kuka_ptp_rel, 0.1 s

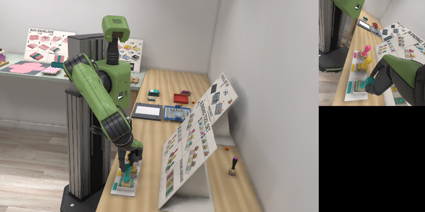R joints -43 138 69 79 58, 494 -388 101, 1 -4 -100, -9 99 -4, 16, tips 16 25 125, 15 67 126, 7 44 72, -10 41 64. Torso joints 513. Base. Camera 990 -1017 675, -49 78 -39, 82 56 10

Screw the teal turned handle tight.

GRIP(19.9)
SET_thumb({thumb_x -4.5, thumb_y 0.6, thumb_z 0.4})
SET_index({index_x 4.1, index_y -0.3, index_z 0.4})
